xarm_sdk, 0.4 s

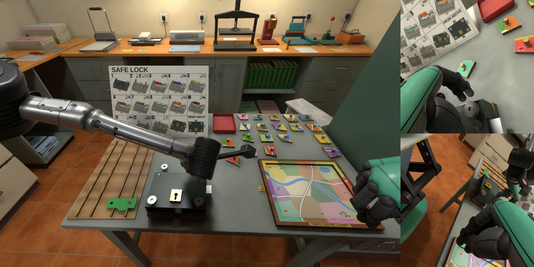R 295 -262 1003, 0 0 -100, -3 100 0, 0, tips 15 58 119, 22 45 123, 5 40 120, -10 42 57, -21 42 52. L 447 49 876, 0 0 -100, -95 -33 0, 38, tips 15 -20 124, 24 -73 125, 6 -73 125, -10 -40 66, -21 -39 59. Base. Head 6 34. Camera 142 10 1307, 75 9 -65, 11 -99 -1
right.set_servo_cartesian([295.5, -262.0, 1003.3, -179.8, 0.0, -178.6])
right.set_gripper_position(0)
right.move_thumb(14.9, 58.2, 118.5)
right.move_index(22.0, 45.0, 123.1)
right.move_middle(5.0, 40.5, 119.9)
right.move_ring(-10.3, 42.2, 57.3)
right.move_little(-21.3, 41.6, 52.1)
left.set_servo_cartesian([447.1, 48.9, 876.5, 179.9, 0.3, -71.0])
left.set_gripper_position(335)
left.move_thumb(14.8, -20.5, 124.1)
left.move_index(23.7, -73.1, 125.4)
left.move_middle(5.9, -73.5, 125.1)
left.move_ring(-10.4, -40.5, 65.9)
left.move_little(-21.4, -39.4, 59.1)
base.move(0.0, 0.0, 0.0)
head.move(6.3, 33.9)

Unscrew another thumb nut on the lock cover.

right.set_servo_cartesian([295.2, -261.9, 1002.4, -179.8, 0.0, -178.5])
right.move_thumb(17.1, 64.6, 115.1)
right.move_index(20.6, 40.4, 121.2)
right.move_middle(5.0, 41.0, 119.9)
right.move_ring(-10.2, 42.2, 57.4)
right.move_little(-21.6, 41.1, 52.3)
left.set_servo_cartesian([446.4, 49.8, 876.2, 179.9, -0.2, -118.0])
left.set_gripper_position(334)
left.move_thumb(14.8, -21.0, 124.6)
left.move_index(23.6, -73.6, 124.9)
left.move_middle(5.9, -73.0, 125.2)
left.move_ring(-10.4, -40.0, 65.9)
left.move_little(-21.3, -39.5, 59.1)
base.move(-0.1, 0.0, 0.0)
